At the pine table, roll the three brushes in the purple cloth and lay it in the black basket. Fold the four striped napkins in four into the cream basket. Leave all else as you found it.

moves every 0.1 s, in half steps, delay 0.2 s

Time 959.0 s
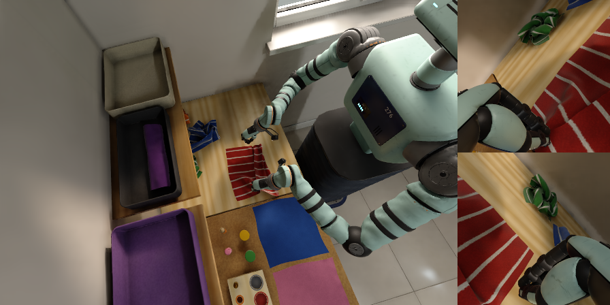C566 R508719360500600499401500484000t511533604i518539604m504540604e569692425 L516718304500600500599500511000t512467605i518462604m503459605e588681249

R489452496502492501500 L498450499500498500500
R489452496500492500500 L499450497
R489452496500494500500 L499452497498498499500
R491452497500494500500 L498450499
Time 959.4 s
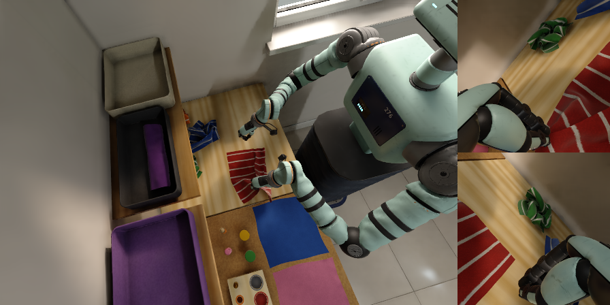C566 R505708359500600500402500479000t511533604i517540605m503540605e564690424 L515708304500600501599500512000t512467605i518462604m503459605e585678249

R489452496500492500500 L496452499500498500500
R489452496500492500500 L496452499
R490456499500494500500 L498454499499498502500
R494472498 L501472498
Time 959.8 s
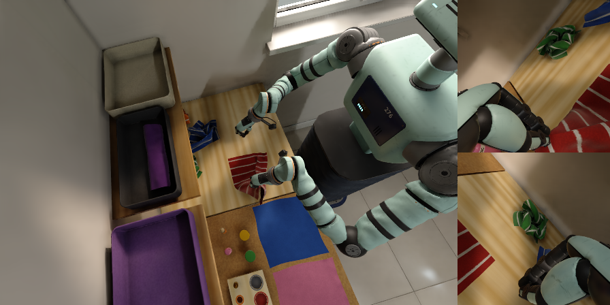C566 R502698358500600500404500474000t511533604i517540605m503540605e559688421 L514697303500600500599500513000t512467605i518462604m503459605e581676249

R500488500
L502496501
hold
hold
